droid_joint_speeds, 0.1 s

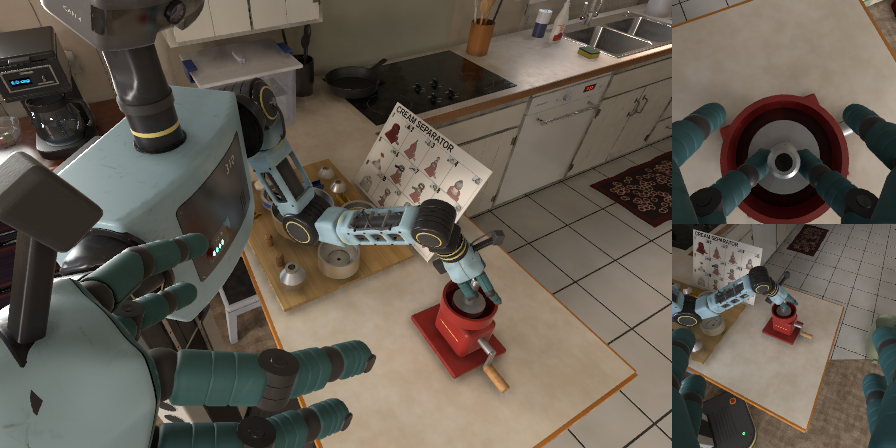R joints 24 86 40 108 -40 97 -107, 309 -298 660, 40 75 -53, 89 -45 4, 112, tips 19 -66 131, 19 66 131, -19 66 131, -19 -66 131. L joints 19 -2 -19 102 -15 -91 122, 566 155 196, 55 15 -82, 28 -96 1, 76, tips 19 46 131, 19 -46 131, -19 -14 132, -19 14 132. Torso joints 900. Base. Camera 385 -415 864, -15 71 -69, 98 21 0

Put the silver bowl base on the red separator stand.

[0.00, 0.01, 0.00, 0.00, 0.00, -0.01, 0.00, 0.00, 0.000, 0.000, 0.000, 0.000, 0.000, 0.000, 0.000, 0.000, 0.000, 0.000, 0.000, 0.000, 0.01, -0.01, 0.00, -0.01, 0.00, 0.00, 0.00, 0.32, 0.000, 0.000, 0.000, 0.000, 0.000, 0.000, 0.000, 0.000, 0.000, 0.000, 0.000, 0.000, 0.000, 0.000, 0.000, 0.00]
